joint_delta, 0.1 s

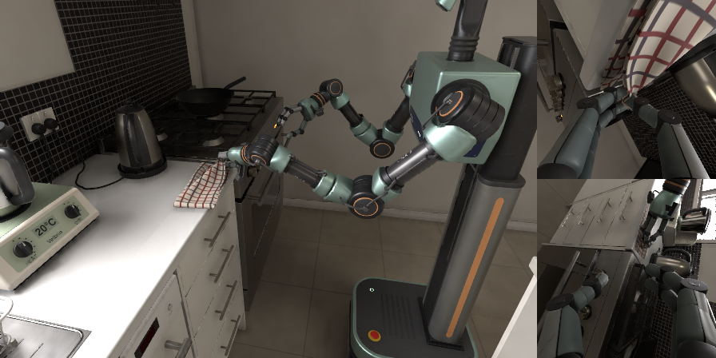R joints 14 11 128 45 -86 -20, 546 -130 1000, 63 59 -51, 37 34 86, 52, tips 0 -35 146, 12 34 147, -12 34 147. L joints 31 -8 86 28 -64 -160, 724 62 946, 72 -53 -45, 69 51 51, 0, tips 0 6 146, 12 -3 148, -12 -5 147. Torso joints 643. Camera 345 1008 1432, 20 -85 -49, -97 -22 -2

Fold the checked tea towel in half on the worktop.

R500500500500500500501t500500500i500500500m500500500 L507484478489500487500t500467478i500528483m500527484
